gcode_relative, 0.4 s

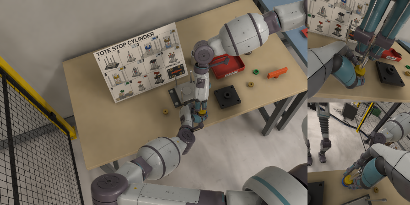R 596 63 139, 0 -2 -100, -68 73 -2, 26, tips 22 35 153, 34 81 155, 9 82 155. L 597 68 35, 2 -77 -64, -100 -2 0, 22, tips 21 -28 153, 23 -84 154, 9 -56 79. Base. Camera 121 444 1350, 44 -14 -89, -52 -85 -12

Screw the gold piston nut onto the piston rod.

T1 G91 G1 X0.3 Y0.1 Z0.3 A0.3 B-0.1 C-33.7 S26.2
T2 G91 G1 X0.0 Y0.0 Z0.0 A0.0 B0.0 C0.0 S6.9
